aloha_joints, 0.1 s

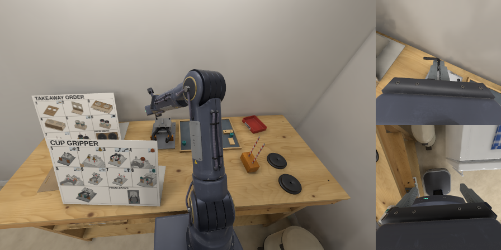R joints -39 18 -3 97 -16 78 41, 373 -50 254, 0 0 -100, 0 -100 0, 110. L joints 92 18 -27 94 74 16 -65, -145 762 142, -23 67 -71, 95 32 0, 5. Torso joints 529. Base. Head 84 45. Camera -21 83 686, 8 70 -71, 99 -11 0
[1.614, 0.317, -0.466, 1.633, 1.289, 0.284, -1.132, 0.04, -0.675, 0.317, -0.053, 1.690, -0.272, 1.354, 0.711, 1.00, 0.529, 0.000, 0.000, 0.000, 1.464, 0.784]

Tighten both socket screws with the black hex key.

[1.665, 0.308, -0.399, 1.635, 1.265, 0.267, -1.130, 0.00, -0.675, 0.316, -0.052, 1.688, -0.272, 1.356, 0.712, 1.00, 0.529, 0.000, 0.000, 0.000, 1.464, 0.784]
